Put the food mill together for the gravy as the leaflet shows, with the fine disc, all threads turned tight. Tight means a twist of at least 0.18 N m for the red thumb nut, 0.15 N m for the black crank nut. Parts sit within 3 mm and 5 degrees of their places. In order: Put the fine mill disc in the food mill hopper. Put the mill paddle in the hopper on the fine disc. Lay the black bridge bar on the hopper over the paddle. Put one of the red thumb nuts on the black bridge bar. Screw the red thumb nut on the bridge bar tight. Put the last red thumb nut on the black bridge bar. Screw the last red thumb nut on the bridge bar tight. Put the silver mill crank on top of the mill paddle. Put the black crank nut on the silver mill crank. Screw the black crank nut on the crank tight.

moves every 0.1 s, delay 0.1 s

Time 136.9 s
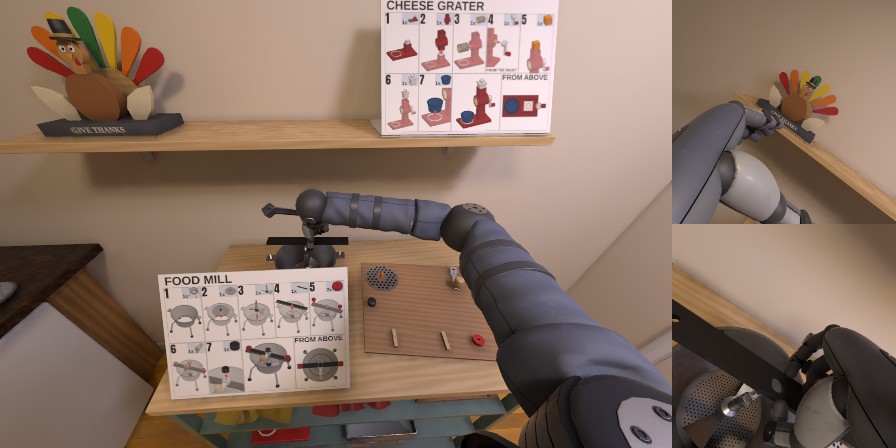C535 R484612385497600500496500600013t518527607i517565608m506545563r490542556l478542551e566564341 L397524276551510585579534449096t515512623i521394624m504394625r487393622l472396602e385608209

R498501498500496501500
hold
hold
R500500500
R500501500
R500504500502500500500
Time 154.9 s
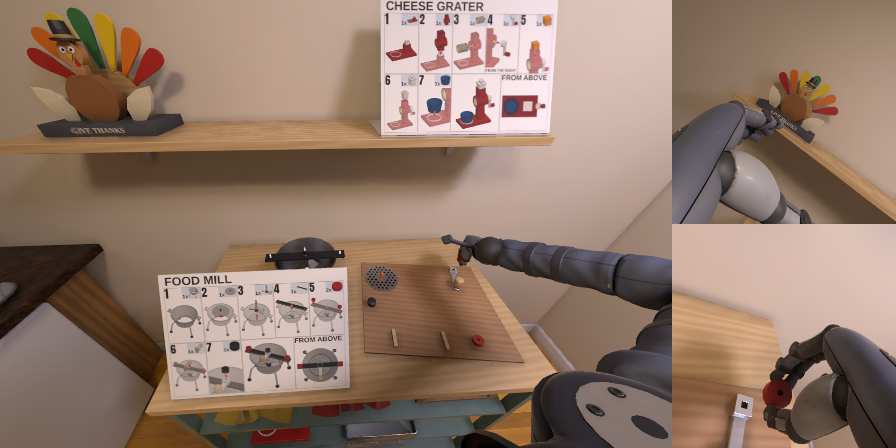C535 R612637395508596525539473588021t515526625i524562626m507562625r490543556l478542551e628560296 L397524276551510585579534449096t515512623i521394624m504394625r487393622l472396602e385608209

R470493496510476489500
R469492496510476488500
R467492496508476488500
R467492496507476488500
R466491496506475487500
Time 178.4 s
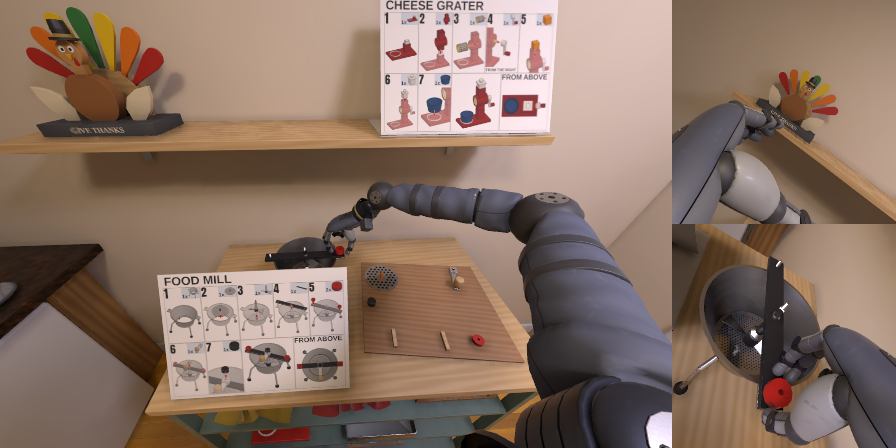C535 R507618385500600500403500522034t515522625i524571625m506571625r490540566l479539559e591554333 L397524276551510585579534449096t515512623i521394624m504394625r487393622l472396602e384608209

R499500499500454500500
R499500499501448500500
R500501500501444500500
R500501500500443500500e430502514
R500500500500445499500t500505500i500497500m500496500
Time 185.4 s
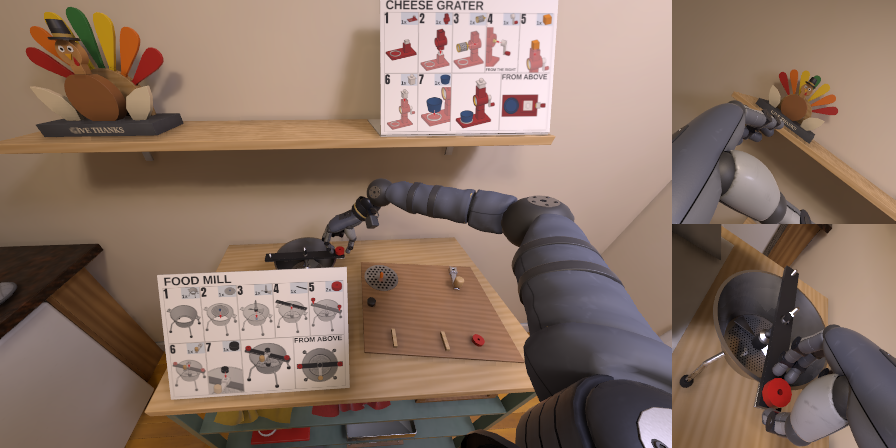C535 R507617385501600500400501507034t515522625i524571626m506571626r490540566l478539559e590557334 L397524276551510585579534449096t515512623i521394624m504394625r487393622l472396602e385608209

R500501500500449500500
R500501500500445500500e441505516
R500501500500442500500
R499499499500445500500t500504500i500496500m500496500
R499499498500464499500t500505500i500494500m500494500
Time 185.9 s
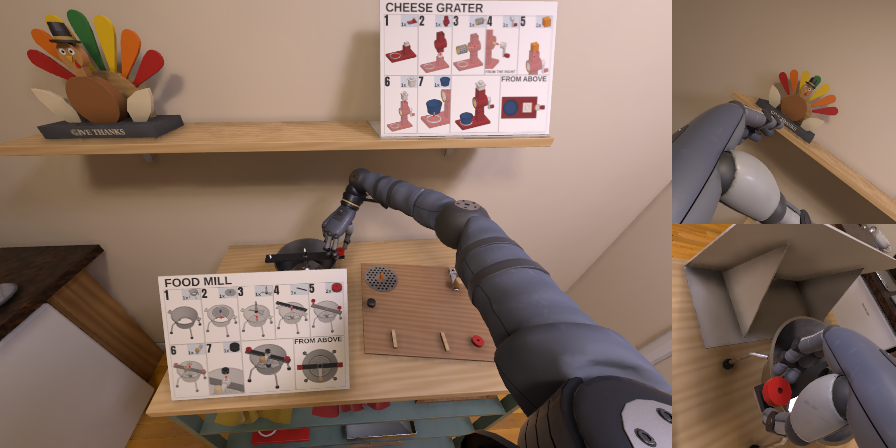C535 R507619385499600500439499421034t515523625i524571626m506571626r490540566l478539559e563563341 L397525276551510585579534449096t515512623i521394624m504394625r487393622l472396602e385609209

R500498499501486498500t500505500i500494500
R502499500501497499500t500500499i500494500m500494500
Ri500494500m500494500
Ri500498500m500494500
Rt500505500i499497499m500498499
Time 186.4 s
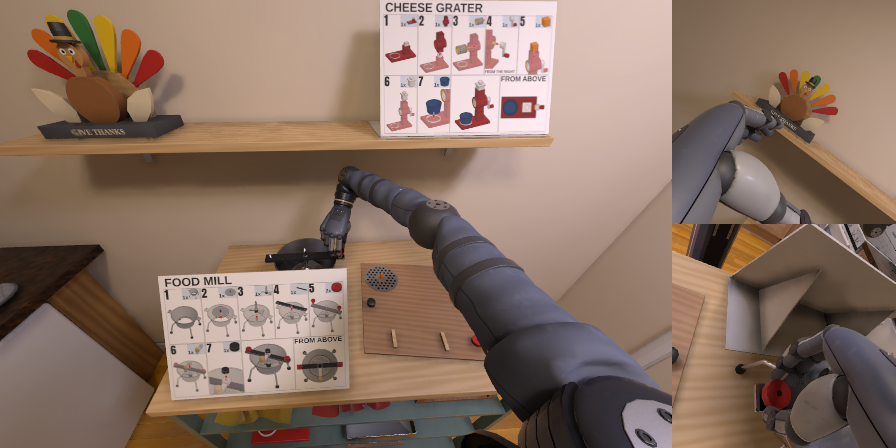C535 R507618385499600499458499409025t515524624i524564626m506563626r490540566l478539559e550563342 L397525276551510585579534449096t515512623i521394624m504394625r487393622l472396602e385609209

Rt501511499i499495498m500497498r500500498l501500498
Rt501517496i499492497m499495496r500500497
Rm499493497l501500497
R501500500500502499500t500510498i499493498m500495498r500500497
R500500501500521499500r500500497l501500498
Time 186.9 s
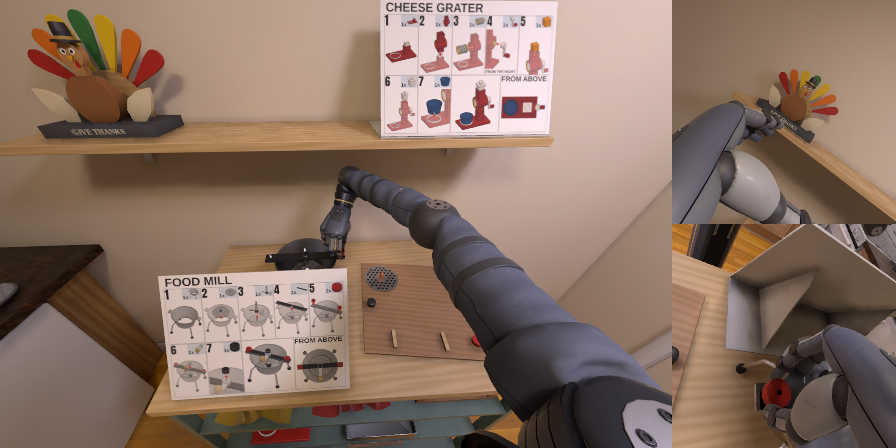C535 R507618385500600500458500409021t515527624i524564626m506563625r490540563l479539557e550563342 L397525276551510585579534449096t515512623i521394624m504394625r487393622l472396602e385609209

R500500501501543500500l500500498e560499497
R502500500501555501500t501510498r500500497l500500498
R502500500500557501500t501512497i498492498l500500498e569494485
R501500501499555501500t503513497i498491498m499494498r500501497l500501498
R500500500500552501500t504514496i498491497l500501498
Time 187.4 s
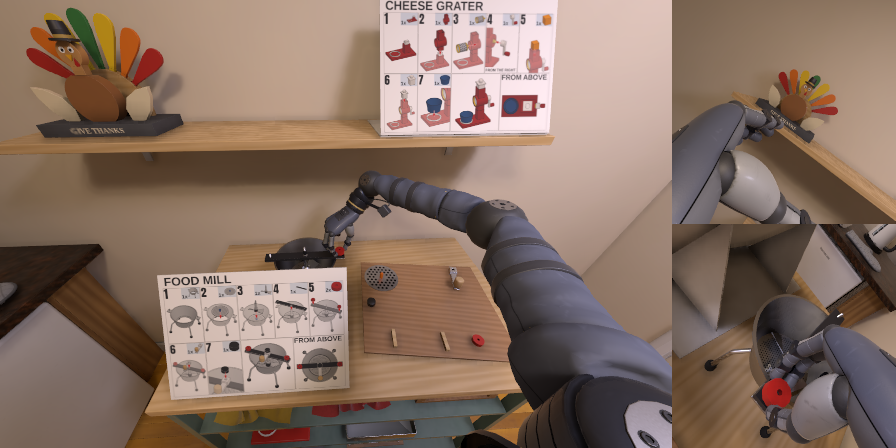C535 R507617385501600500405501470021t513527624i524564626m506563625r490540559l479540554e577561339 L397524276551510585579534448096t515512623i521394624m504394625r487393622l472396602e384607209

R500500500500546501500i498490497r500501498l500501498e533482486 Le501500500
R500500500500539501500t504514496r500501498
R500500500500535500500
R500500499500534500500e505479496
R500500499500533500500i498491497r499502499l500501499
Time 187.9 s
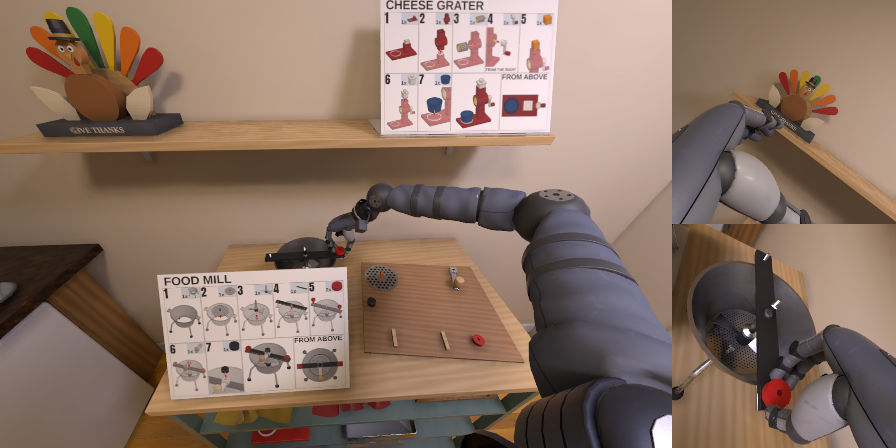C535 R507618385500600500411500545021t514527624i524564626m506562625r490541556l478541551e592553332 L397524276551510585579534449096t515512623i521394624m504394625r487393622l472396602e385608209

R500500499500533500500e499494500
R500500499500533500500
R500500499500537500500
R500500499499542500500
R499500499499547500500
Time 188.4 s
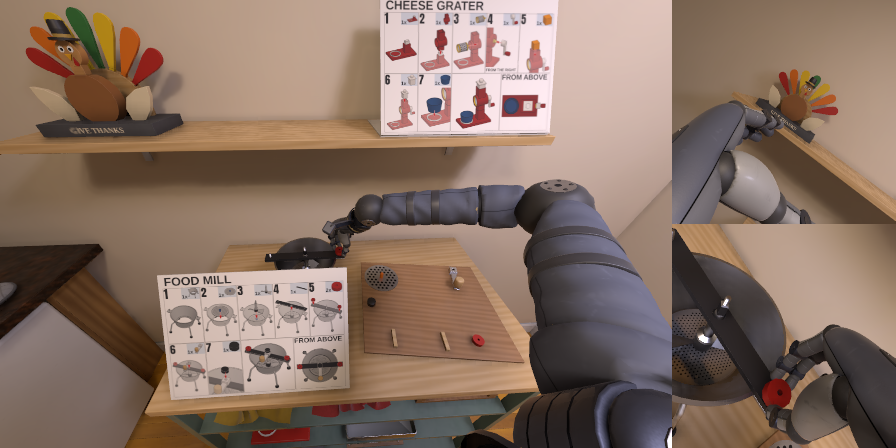C535 R507618385500600500456500590021t513527624i524564626m505562625r490543555l478542551e591549332 L397524276551510585579534449096t515512623i521394624m504394625r487393622l472396602e385608209

R499500500500552499500t505514496e463499515
R499501500500556499500
R499501500500558499500e448501515
R499501500499558499500
R499501500499558499500
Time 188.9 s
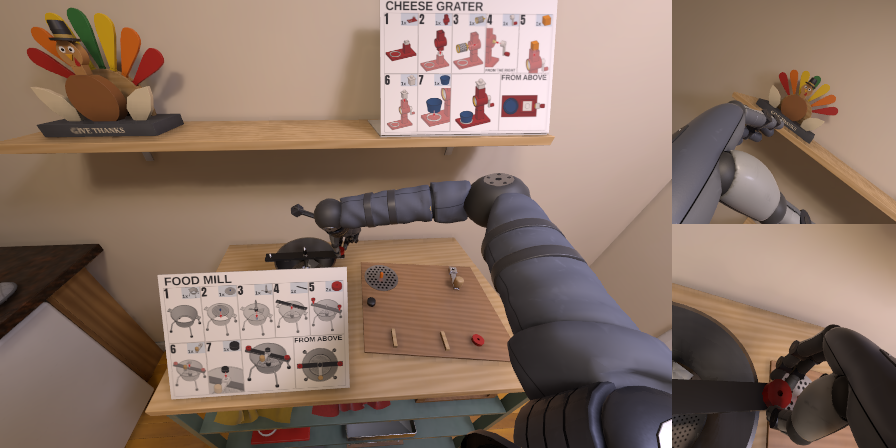C535 R507618386499600501550500587021t512527624i524563625m506562625r490543555l478542551e572549340 L397524276551510585579534449096t515512623i521394624m504394625r487393622l472396602e385608209

R499501499499559499500t509515497e451513505
R499502499498559499500e450503501
R499502499498551500500t513515496e456491498
R498501499499530500500
hold
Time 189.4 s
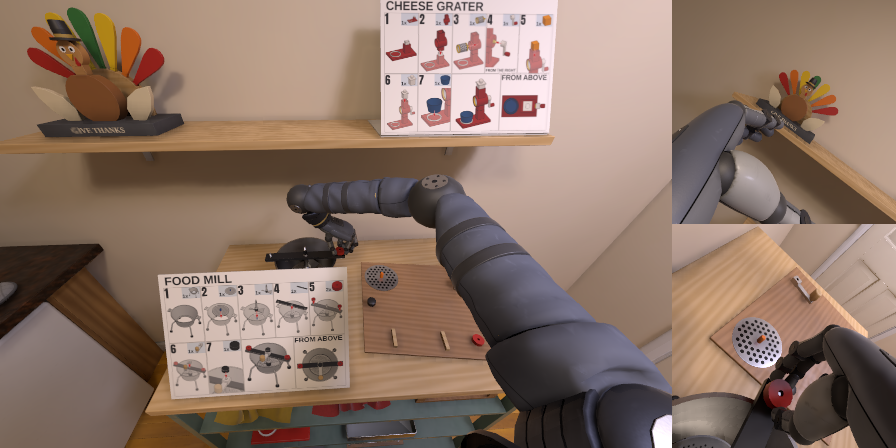C535 R508618386500600501600500508019t507528623i524562625m506564626r490543555l478542551e548550342 L397524276551510585579534449096t515512623i521394624m504394625r487393622l472396602e385608209

Rt515513497m500491496
R499501500
Rt510509499i498495499m500494498
R499501500499502500500t502502500i500499500m500499500
Rt500499500i500501500m499501500
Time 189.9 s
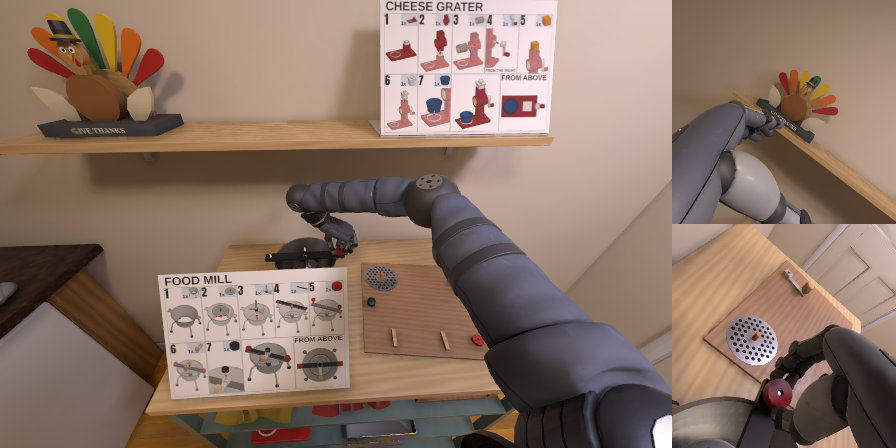C535 R507618386500600501600500505020t507528623i524562625m506564626r490543555l478542551e546550342 L397524276551510585579534449096t515512623i521394624m504394625r487393622l472396602e385608209

Rt501498500i500503500m499503500
Rt502496500i500504500m500504500
Rt503495500i500507500m500507500r500499501l500500501
Rt505493501i500508500m500507500r500498504l500499504
Rt506496501l501497504
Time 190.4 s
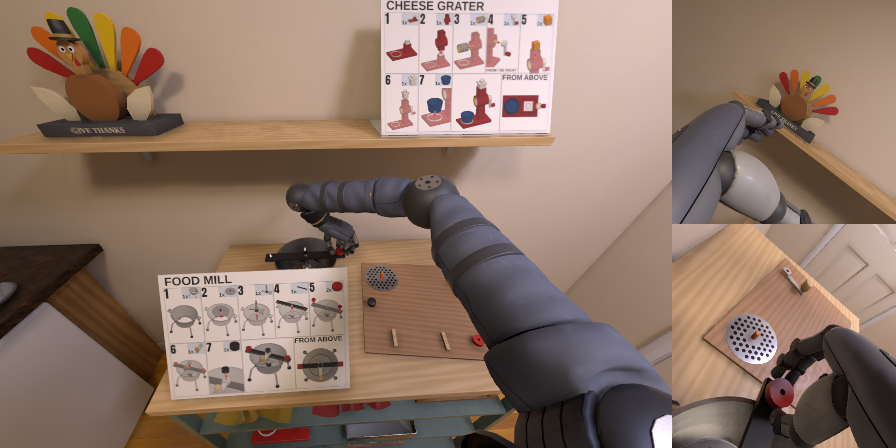C535 R507618385500600500600500503028t507524623i524567625m506569626r490543556l478542551e546550341 L397524276551510585579534449096t515512623i521394624m504394625r487393622l472396602e385608209

Rt505498501r500499506l501499504
Rt504500501i499501500m501500500
R500497500l500500502
R500489500r500500502l500500502
R504479501502500500500r500500502e505484499
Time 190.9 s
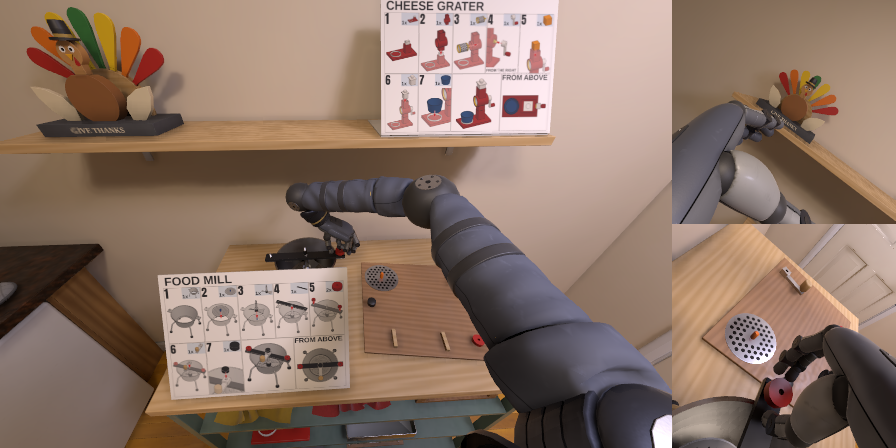C535 R507617385500600500600500503038t514520625i524573625m507573626r490541563l478540556e545550341 L397524276551510585579534449096t515512623i521394624m504394625r487393622l472396602e385608209

R516473504507502500500r500500502l501500502e517472497
R531475507514504501500r500500502e533470496
R547485510521504502500
R556496511524504502500t500496500i500504500m500504500r500499501l500499501
R553501508520504502500
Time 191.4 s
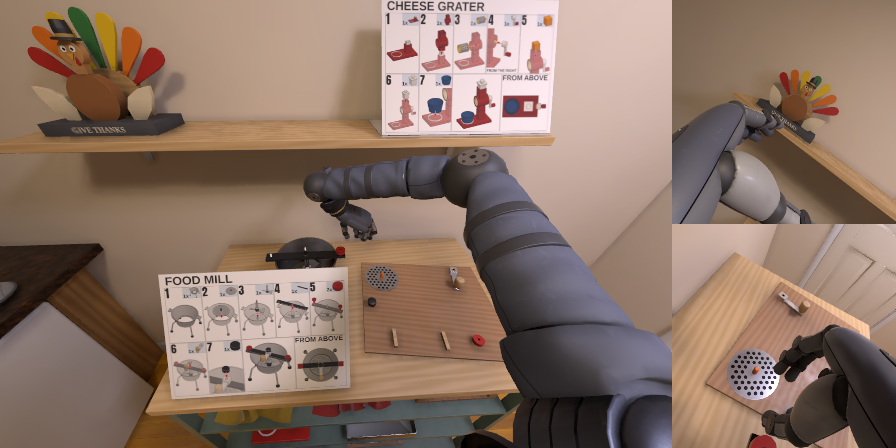C535 R523607390499597524600502498038t515520625i523573625m507573626r490541565l479540559e560539340 L397524276551510585579534449096t515512623i521394624m504394625r487393622l472396602e385608209

R545502505516503501500
R541502502515502500500e548528491
R549501497514503499500e559548485
R562501492513506498500e562546476
R566500485509506497500e555527470
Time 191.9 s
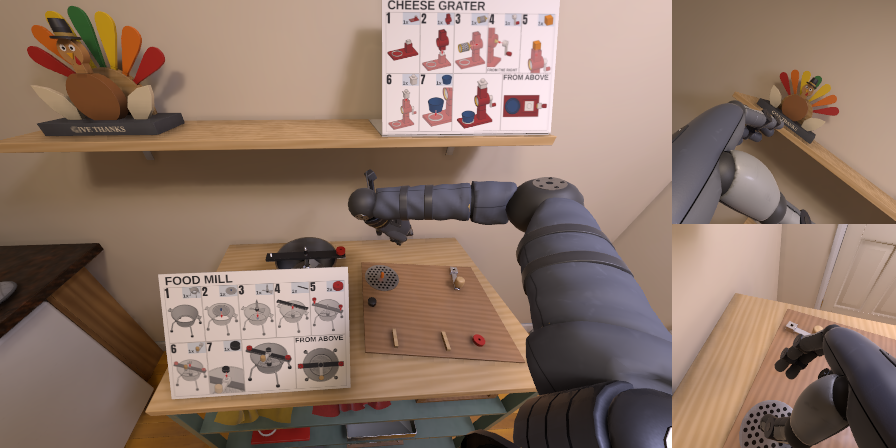C535 R550607391500586552600503493045t514517625i523577625m507577626r490540566l478539559e589548334 L397524276551510585579533448096t515512623i521394624m504394625r487393622l472396602e385607209

R562501477504506497500
R555503469499506496500
R549506464494506497500
R544514459490506499500
R540520456487505501500
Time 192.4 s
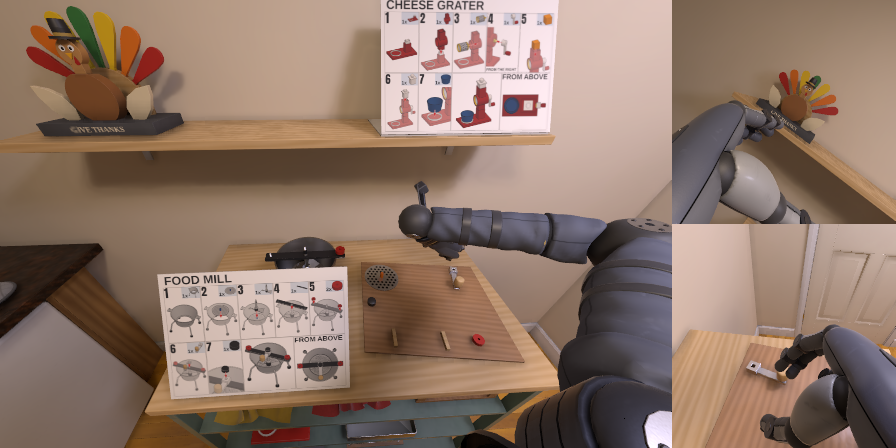C535 R580609376510585552599499483045t514517625i523577625m507577626r490540566l478539559e614556316 L397524276551510585579534449096t515512623i521394624m504394625r487393622l472396602e385607209

R534525453483504503500
R527529452481504504500
R521533452480504505500
R517537454480503506500
R516542459482503506500
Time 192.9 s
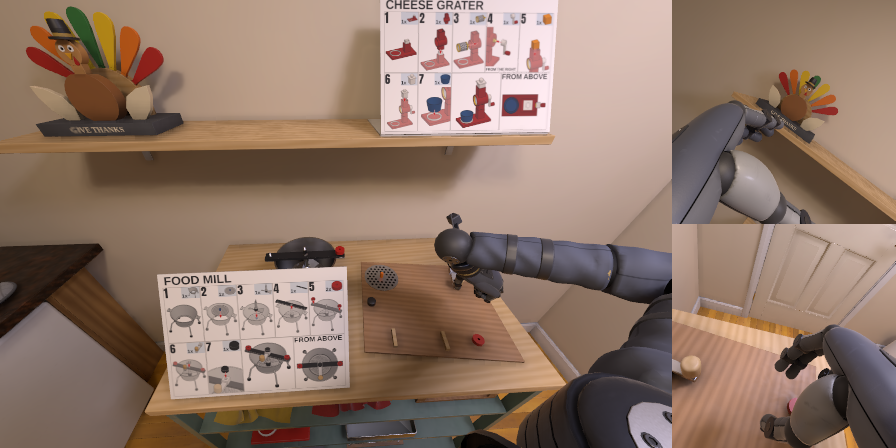C535 R594623352508597525597499477045t514517625i523577625m507577626r490540566l478539559e626559299 L397524276551510585579534449096t515512623i521394624m504394625r487393622l472396602e384607209

R515545465485503505500
R512544475489502503500
R509539485493501502500
R505528493497501501500
R502516498
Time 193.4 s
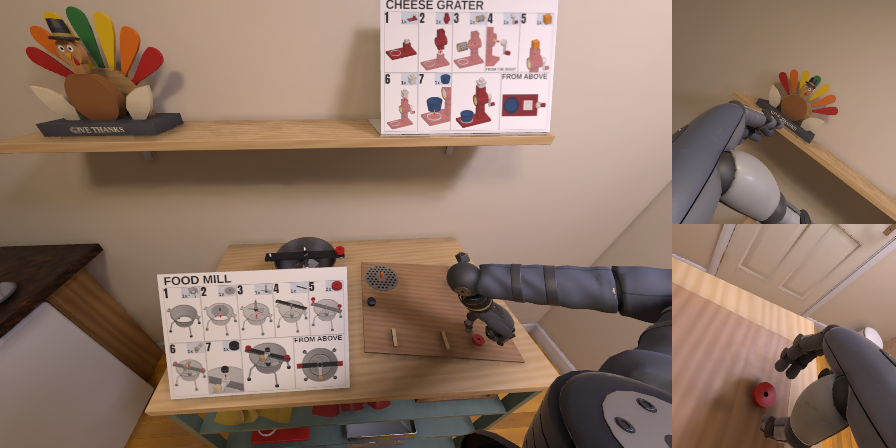C535 R602647334500600500596500473045t514517625i523577625m507577626r490540566l478539559e628560295 L397524276551510585579534449096t515512623i521394624m504394625r487393622l472396602e384607209

R501507499
hold
hold
hold
R501505501
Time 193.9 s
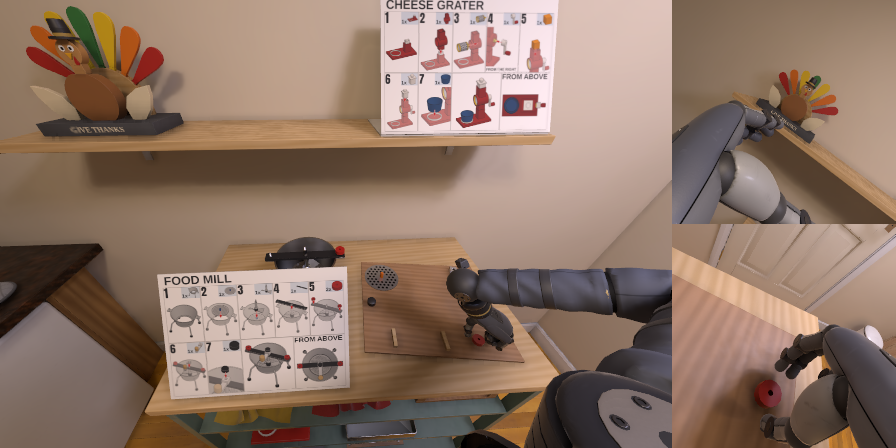C535 R602650334500600500596500472045t514517625i523577625m507577626r490540566l478539559e627560297 L397524276551510585579534449096t515512623i521394624m504394625r487393622l472396602e384607209

R503510502
R502511501
R500509500t501506500i500496500m500495500
R500505500t501507500i500495500m500494500
Rm500494500
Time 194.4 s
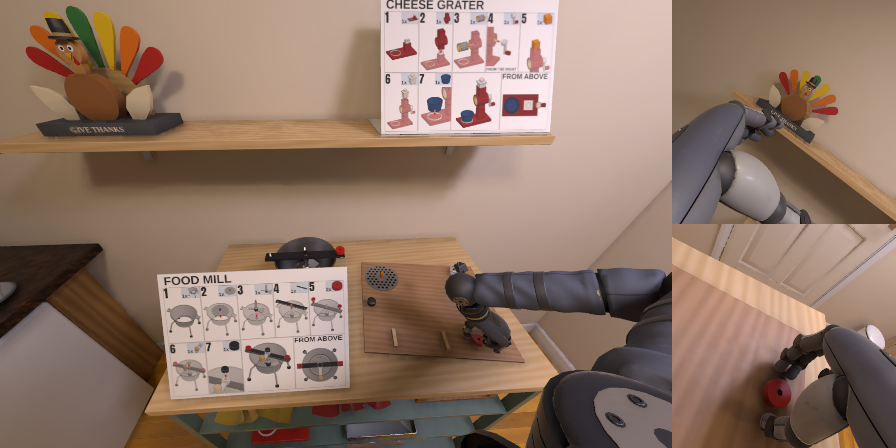C535 R603655334500600500596500472041t515519625i523575625m507575626r490540566l478539559e626561298 L397524276551510585579534449096t515512623i521394624m504394625r487393622l472396602e384607209

Rt500505500i500495500m500494500
Rt500505500i500495500m500494500
Ri500495500m500494500
Rt500505500i500495500m500494500
Rt500500499i500495500m500499499
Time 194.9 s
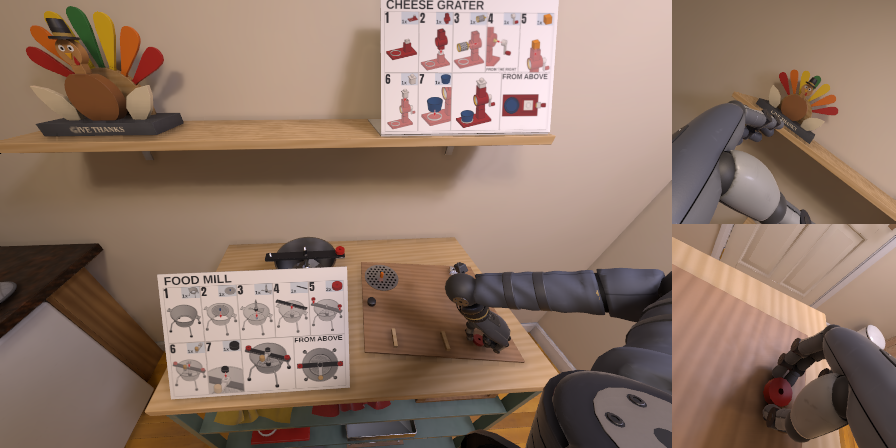C535 R603655334500600500596500472026t515526625i523567625m507566626r490540566l478539559e626561298 L397524276551510585579534449096t515512623i521394624m504394625r487393622l472396602e384607209

Ri500495500
Rt500504499i500499500m500497499
Rt500510498i500499499m499494499r500500499l501500499
Rt501511498r500500497l501501497
Rt501511498i499497499m500494498
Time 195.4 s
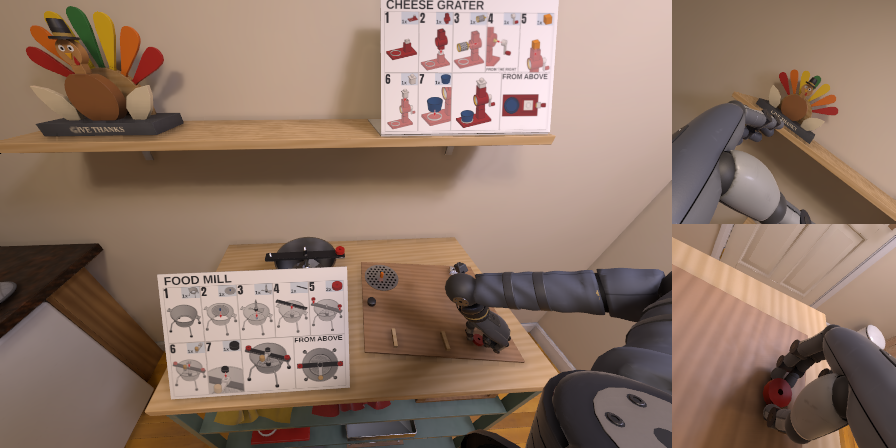C535 R603655334500600500596500472023t515527624i524565625m506565626r490540565l479539559e626561298 L397524276551510585579534449096t515512623i521394624m504394625r487393622l472396602e385607209

R500497500i499495499r500500497
R500492500t500510498r500500497l501501498
R500488500l501501498
R500486500m499493498r500500497l500500498
R500490499t500511498r500501497l500500498
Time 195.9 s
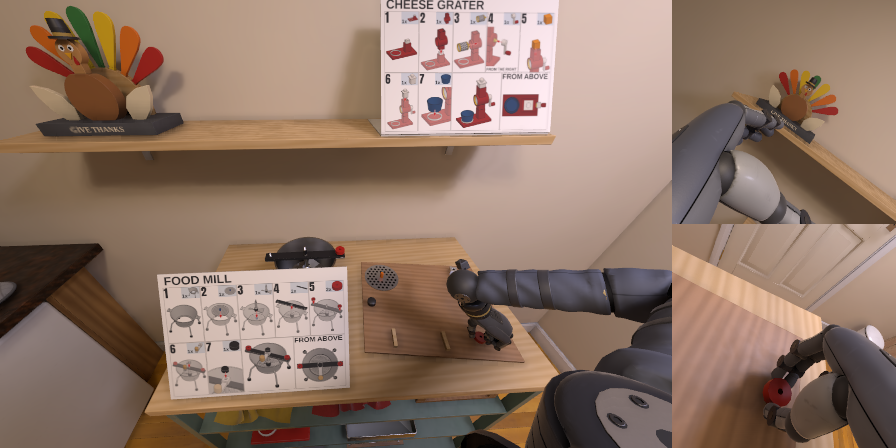C535 R603651334500600500596500472022t516527624i523565625m507564626r490540561l479540555e627561297 L397524276551510585579534449096t515512623i521394624m504394625r487393622l472396602e384607209

Rt500511497l500500498
Rt500512497m500494497r500501497l500501498
Rl500501498
R500499501t500512497m500493497r500501498
R499494501500496500500i499495498l500501499
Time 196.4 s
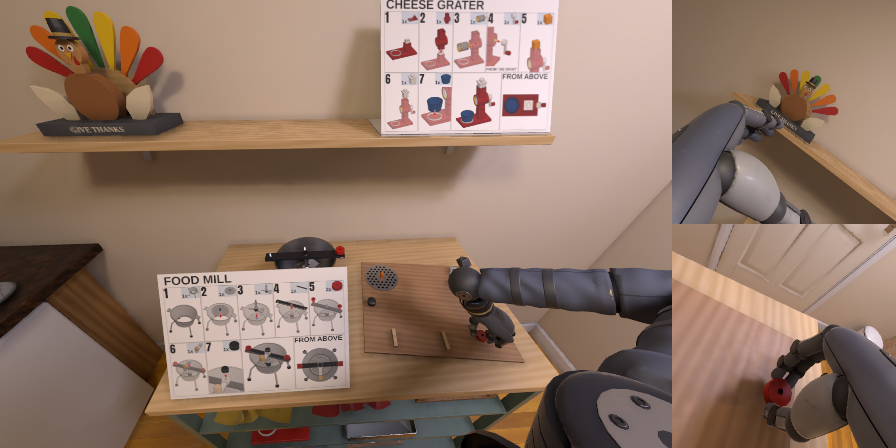C535 R603649334500600500596500472022t516528624i523565625m506564625r490541557l478541552e628560296 L397524276551510585579534449096t515512623i521394624m504394625r487393622l472396602e384607209

R497486503500491500500t500513497r500502499
R493476509502483500500
R488469515504476499500
R481467522505473498500i500494499m500492497
R476467528506472497500
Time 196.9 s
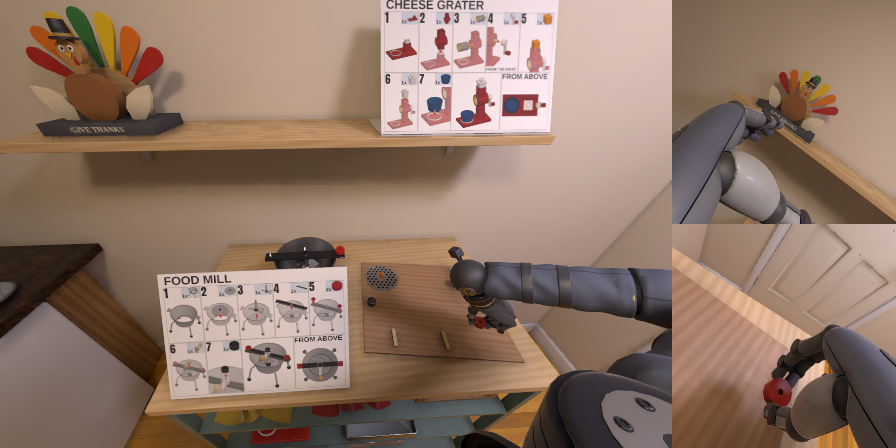C535 R600640338500600503600500496022t516528625i523565625m506564625r490543556l478542551e630559292 L397524276551510585579534449096t515512623i521394624m504394625r487393622l472396602e384607209

R473468533507472496500
R471470536508473496500
R469472536508473496500
R467474534507473495500
R465476533507472495500
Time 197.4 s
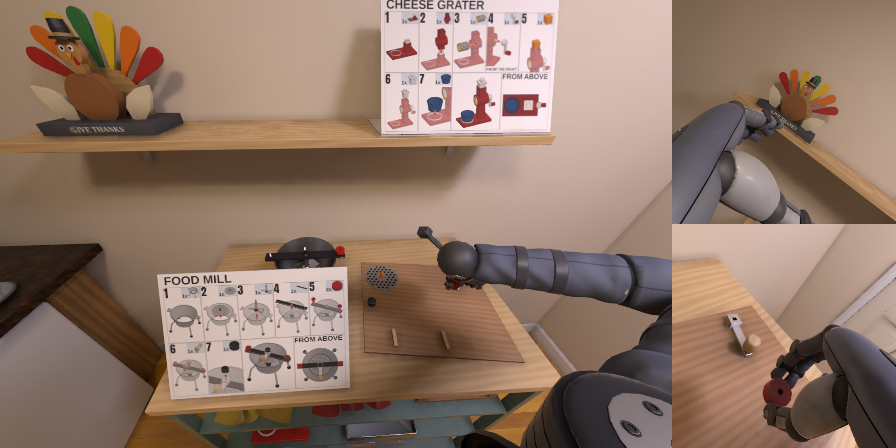C535 R584621358503598517586489550022t516528625i524565625m506564625r490543556l478542551e628559296 L397524276551510585579534449096t515512623i521394624m504394625r487393622l472396602e385607209

R463478532507472494500e492497515
R462481530506472494500e490495517 Le503500501
R460484528505473494500
R459487526504473494500
R457489524503472494500
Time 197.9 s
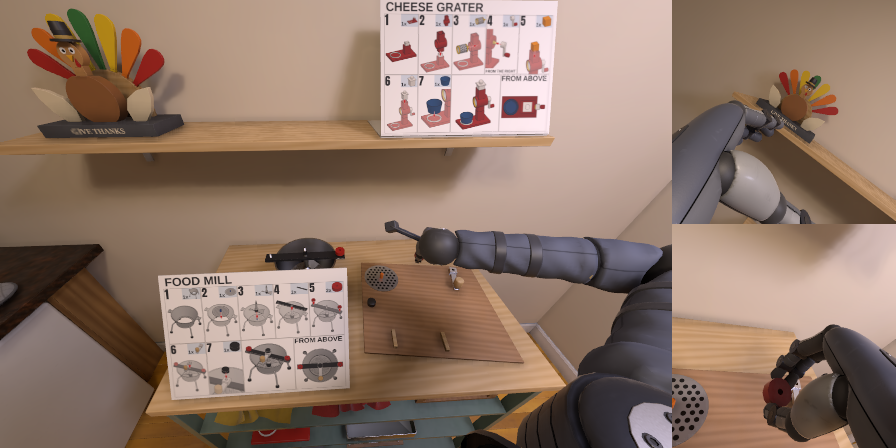C535 R563612375502596529549474584022t516528625i524565625m506564625r490543556l478542551e623558305 L397525276551510585579534449096t515512623i521394624m504394625r487393622l472396602e385608209

R456491522503472494500
R455494520503472494500
R453497518502472494500e485497519
R451499517502472495500e483496520
R450500515501472495500e482497520
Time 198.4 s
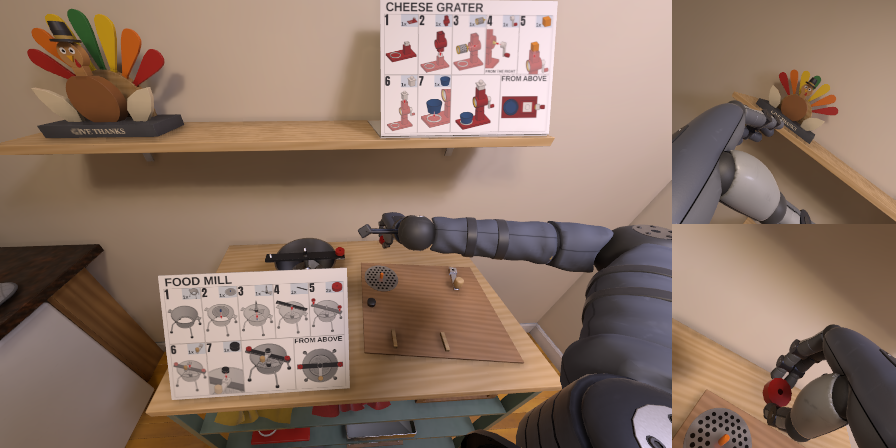C535 R538608387497595532497467594022t516528625i524565625m506564625r490543556l478542551e615558315 L397525276551510585579534449096t515512623i521394624m504394625r487393622l472396602e385608209

R450501512500472494500e478496520 Le498500500
R449500510500472494500e476494521
R449500507500472493500e473492521
R449501505499472493500e470489521
R449501502497472493500
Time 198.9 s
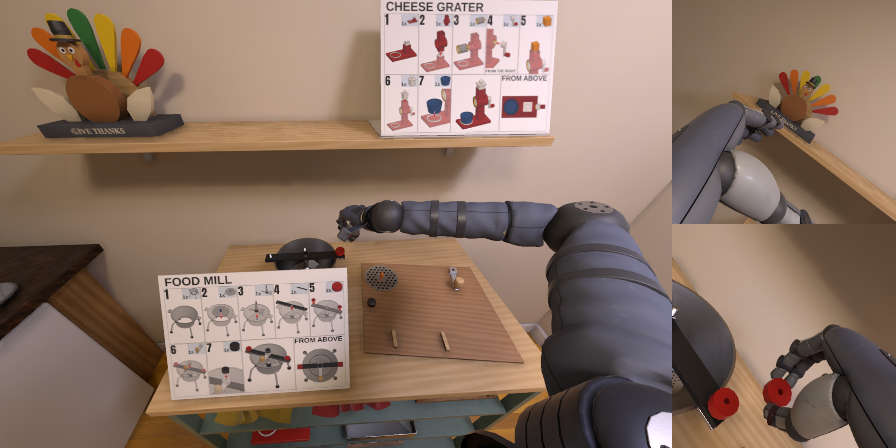C535 R510608392493595530446471579022t516528625i524565625m506564625r490543556l478542551e602555326 L397524276551510585579534449096t515512623i521394624m504394625r487393622l472396602e385608209

R449500500496472493500
R449500498496473493500
R450499495496473493500
R450499492495473492500
R450499490493473493500
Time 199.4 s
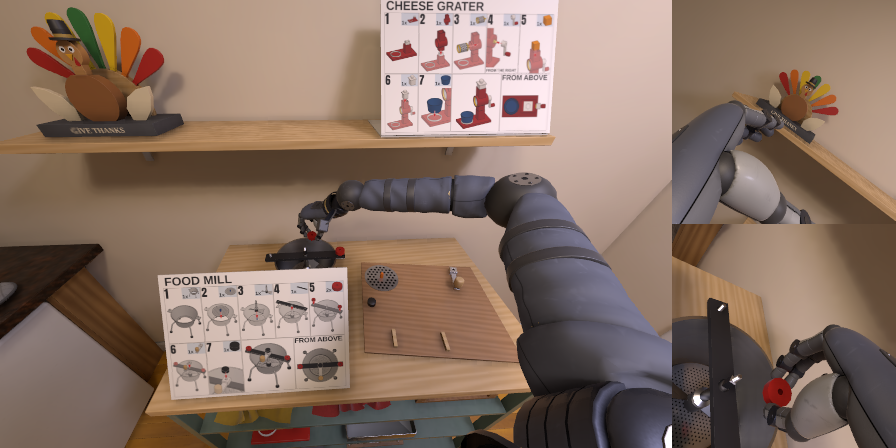C535 R483608391494598519411486543022t516528625i524565625m506564625r490543556l478542551e580548337 L397524276551510585579534449096t515512623i521394624m504394625r487393622l472396602e385608209

R450500487492472494500
R453501487492472495500
R458501488493473496500
R468501491495476497500
R478501494497480498500
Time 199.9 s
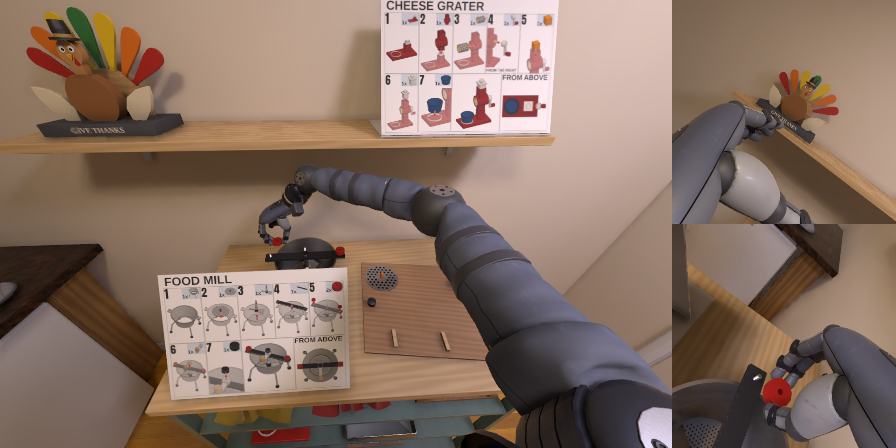C535 R458608384499600503400499495022t516528625i524565625m506564625r490543556l478542551e550555342 L397524276551510585579534449096t515512623i521394624m504394625r487393622l472396602e385608209

R489501497498486499500
R496501498499492500500
R500501500500496500500
hold
hold
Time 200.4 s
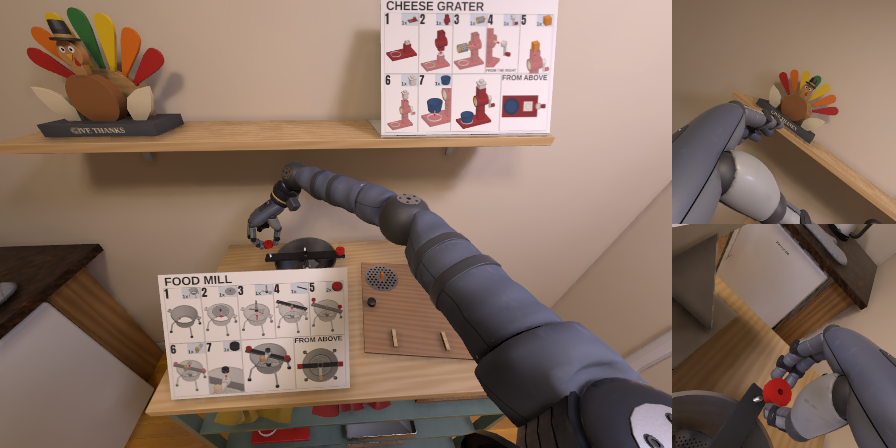C535 R453608382500600500403500476022t516528625i524565625m506564625r490543556l478542551e535559340 L397524276551510585579534449096t515512623i521394624m504394625r487393622l472396602e385608209

hold
R500506500
R500513499e501502500
R500516499
R500515500500501500500
R500513500
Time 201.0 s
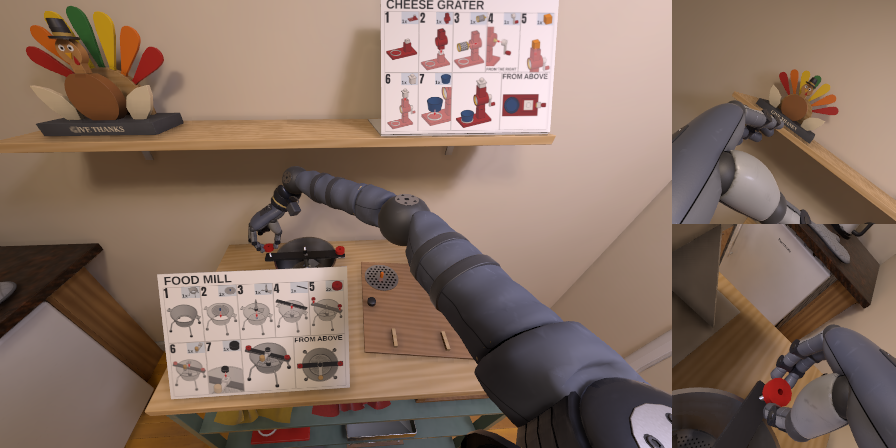C535 R453612382500600500403500476022t516528625i524565625m506564625r490543556l478542551e535559340 L397524276551510585579534449096t515512623i521394624m504394625r487393622l472396602e384607209

R500510500
R500505500
hold
hold
hold
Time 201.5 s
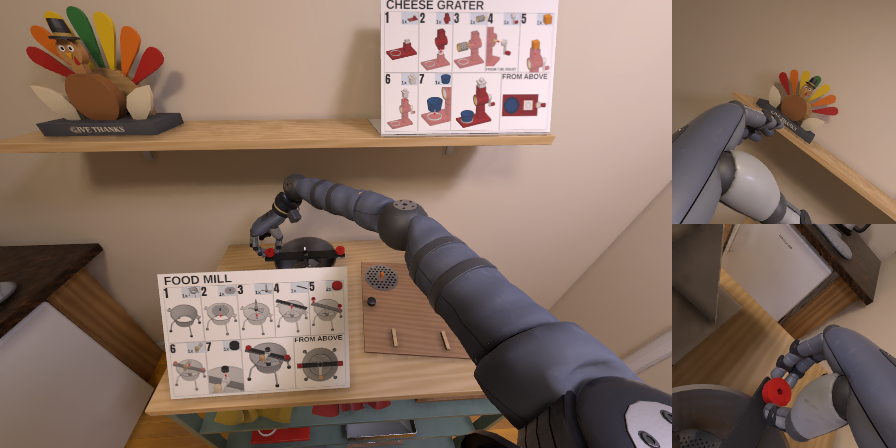C535 R453617382500600500403500477021t515528625i524565625m506563625r490543556l478542551e535562340 L397524276551510585579534449096t515512623i521394624m504394625r487393622l472396602e384607210

R501501500500517500500
R501501500500534500500
R502501500500539500500e529476504
R502501500500536500500e515466501
R501501500500534500500
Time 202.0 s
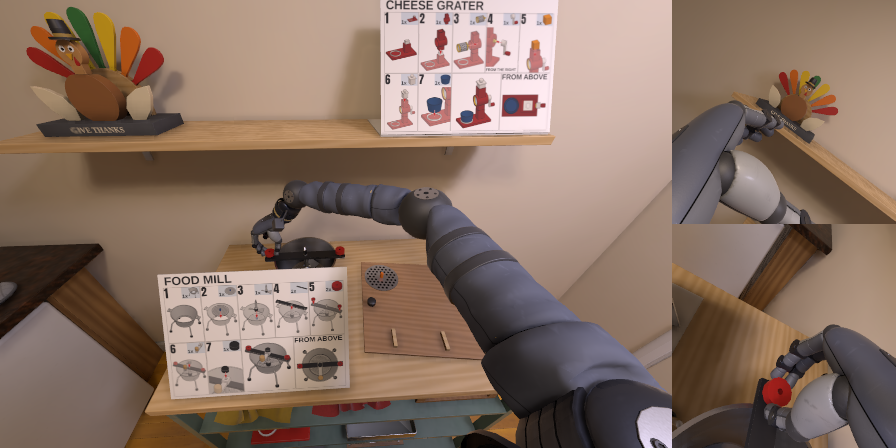C535 R453617382500600500402500521021t515528625i524565625m506564625r490543556l478542551e544557342 L397524276551510585579534449096t515512623i521394624m504394625r487393622l472396602e384608210

R501501499500534500500
R501501499500533500500
R501501499499533500500e487482495
R501501499499537500500e488499498
R500501499500543500500
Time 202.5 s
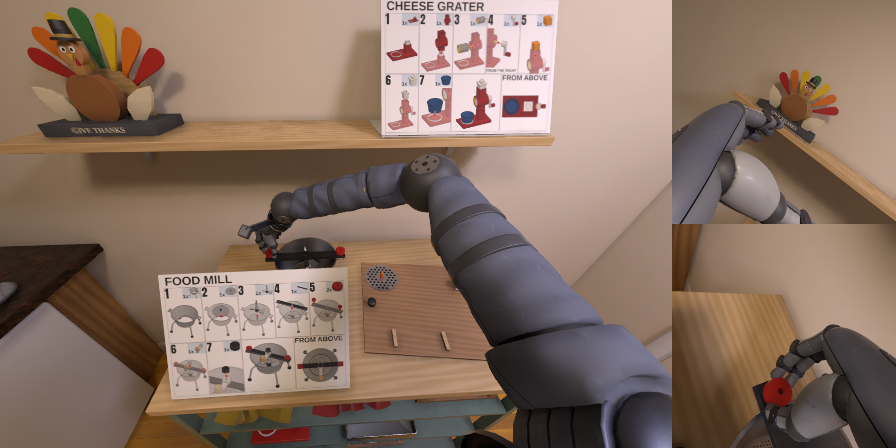C535 R454617382500600500433500574021t514528625i524565625m506564625r490543556l478542551e542540340 L397524276551510585579534449096t515512623i521394624m504394625r487393622l472396602e385608210

R500501499500546499500e473507496
R500501499500548499500
R500502499500549500500
R499501499500549499500t502511497i498494498
R500501498499536499500t501505499i499498500m500496499
